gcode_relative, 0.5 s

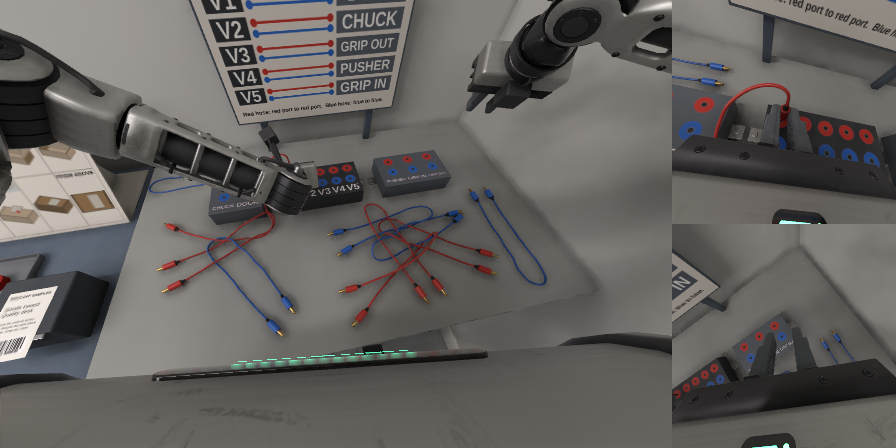R 509 -302 228, 55 -15 -82, -26 -97 0, 24. L 518 82 76, 82 12 -55, 14 -99 0, 11. Base. Head -3 57. Camera 109 -4 461, 54 -3 -84, -6 -100 0

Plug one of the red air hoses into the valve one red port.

T2 G91 G1 X-0.4 Y-0.2 Z-12.5 A0.0 B0.0 C0.0 S0.0
